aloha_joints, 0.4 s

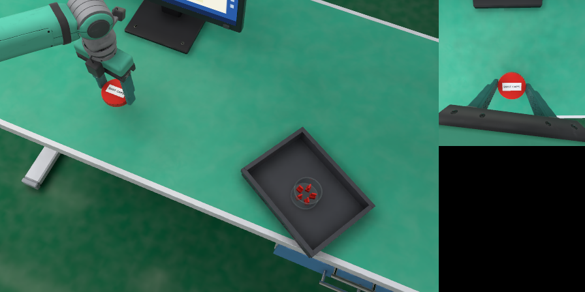R joints -2 87 100 82 92 80 -27, 593 -395 866, 0 0 -100, -81 -59 0, 77. Camera -38 -386 1806, 38 -18 -91, -38 -92 3
[-0.031, 1.514, 1.743, 1.439, 1.607, 1.393, -0.472, 0.60]

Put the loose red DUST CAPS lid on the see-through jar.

[-0.029, 1.515, 1.742, 1.441, 1.605, 1.395, -0.476, 0.53]
